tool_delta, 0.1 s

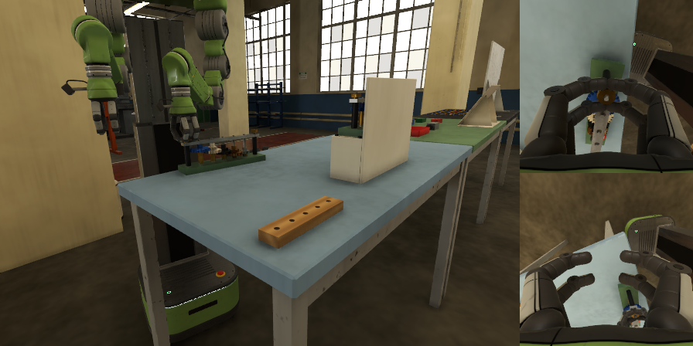R -421 97 794, 1 100 1, -40 0 92, 35, tips 18 -26 130, 18 25 131, -18 25 131, -18 -25 131. L -255 153 959, 0 100 0, -68 1 74, 0, tips 18 7 130, 18 -5 131, -18 -5 131, -18 6 130. Base. Camera 1118, -1 27 96, 100 3 0

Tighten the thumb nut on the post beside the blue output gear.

R500500500500500500501t500500500i500500500m500500500r500500500 L500500499500500524500t500496498i500507496m500508496r500493496 B500500500
